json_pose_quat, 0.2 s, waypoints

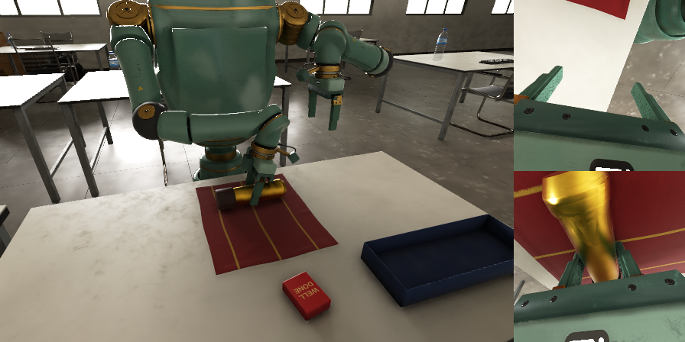R 403 2 25, 0 -26 -97, 100 0 0, 48. L 331 241 192, 0 0 -100, -100 0 0, 110. Base. Camera 1029 -187 461, -83 27 -48, 31 95 0
{"right": {"position": [0.403, 0.002, 0.025], "rotation": [0.092, 0.701, 0.701, -0.094], "gripper": 0.048}, "left": {"position": [0.331, 0.241, 0.192], "rotation": [0.001, -0.707, 0.708, 0.000], "gripper": 0.110}, "base": [0.000, 0.000, 0.000]}

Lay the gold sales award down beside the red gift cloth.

{"right": {"position": [0.404, 0.002, 0.023], "gripper": 0.041}, "left": {"rotation": [0.001, -0.708, 0.707, 0.001]}}
